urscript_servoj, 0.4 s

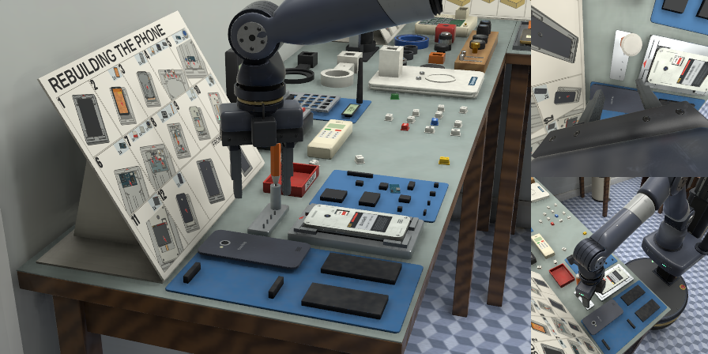R joints -7 48 58 0 74 70, 623 71 72, 0 0 -100, -89 -45 0, 58. Torso joints 380. Base. Camera 254 1055 537, 32 -86 -39, -94 -34 -2
servoj([-0.1233, 0.8415, 1.0068, 0.0041, 1.2932, 1.2218])
rq_move(121)
set_torso([0.380])
set_base([0.000, 0.000, 0.0000])

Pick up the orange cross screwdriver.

servoj([-0.0478, 0.8359, 0.9941, 0.0047, 1.3123, 1.6101])
rq_move(149)
set_base([0.000, 0.000, 0.0004])
